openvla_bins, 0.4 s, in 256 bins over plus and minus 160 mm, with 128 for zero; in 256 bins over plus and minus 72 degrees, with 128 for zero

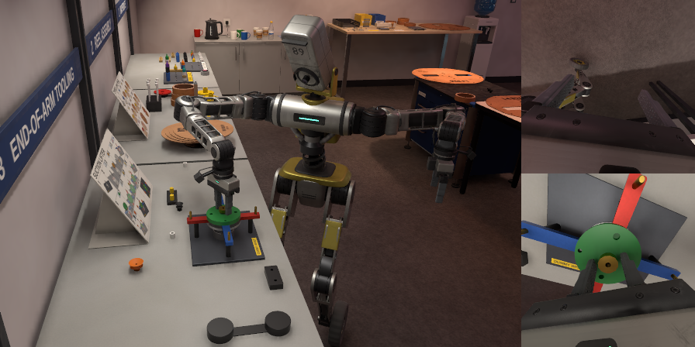R -124 116 1515, -3 90 43, -68 -33 66, 42. L 583 57 1507, -2 90 43, -21 42 -89, 110. Base. Camera 877, 2 -90 -43

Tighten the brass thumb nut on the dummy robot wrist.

128 128 128 130 54 93 97 128 128 128 128 128 128 255 128 128 128
